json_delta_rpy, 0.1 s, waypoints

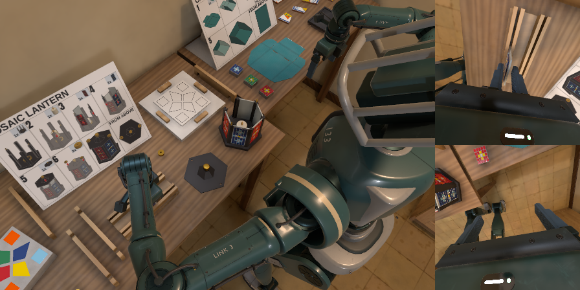R 343 -293 233, 0 0 -100, 0 -100 0, 110. L 386 411 107, 0 0 -100, 100 9 0, 18. Base. Camera 18 544 1039, 34 -38 -86, -67 -74 6

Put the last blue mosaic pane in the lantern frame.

{"right": {"position": {"x": -0.1, "y": 0.1, "z": 0.4}}, "left": {"position": {"x": -0.8, "y": 0.5, "z": -0.8}, "rotation": {"roll": 0.1, "pitch": -0.3, "yaw": -0.1}, "grip": 0.00}, "base": {"forward": -0.5, "left": 0.3, "turn_left": 0.0}}
